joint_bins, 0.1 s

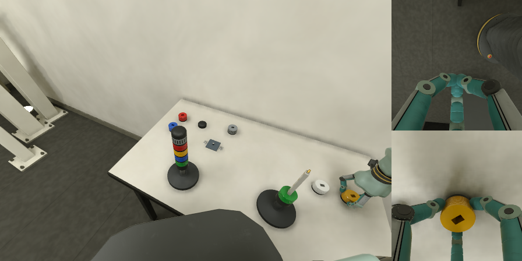R joints 102 95 -136 87 -107 66 -41, 263 -646 764, 0 0 -100, -97 -26 1, 43, tips 0 -28 146, 26 15 146, -27 16 147. L joints 122 77 -91 120 -128 147 -103, 329 402 1112, 0 1 -100, 0 -100 -1, 0, tips 0 6 146, 5 -2 147, -5 -2 146. Torso joints 353. Base. Head -10 45. Camera 103 -15 1390, 69 -12 -71, -18 -98 0

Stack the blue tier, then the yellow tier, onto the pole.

127 132 138 132 121 139 125 51 128 128 128 128 128 128 128 128 128 127 128 128 129 128 127 129 90 128 128 128 128 128 128 128 128 128 129 128 128 128 128 128
